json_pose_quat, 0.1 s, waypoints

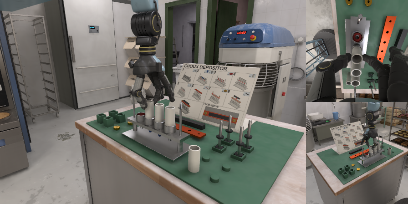R 549 163 1070, 1 0 -100, 98 -18 1, 27, tips 0 -27 175, 30 100 175, 0 24 177, -30 99 175. Camera -15 -260 1277, 78 56 -28, 58 -82 -2
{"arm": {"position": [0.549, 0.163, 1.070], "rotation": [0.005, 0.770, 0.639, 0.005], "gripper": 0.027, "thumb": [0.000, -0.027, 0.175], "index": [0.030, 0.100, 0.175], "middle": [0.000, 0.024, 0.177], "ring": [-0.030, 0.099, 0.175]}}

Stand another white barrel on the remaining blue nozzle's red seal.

{"arm": {"rotation": [0.002, 0.769, 0.639, 0.002], "gripper": 0.014, "thumb": [0.000, -0.028, 0.175], "index": [0.030, 0.099, 0.175], "middle": [0.000, 0.025, 0.177]}}
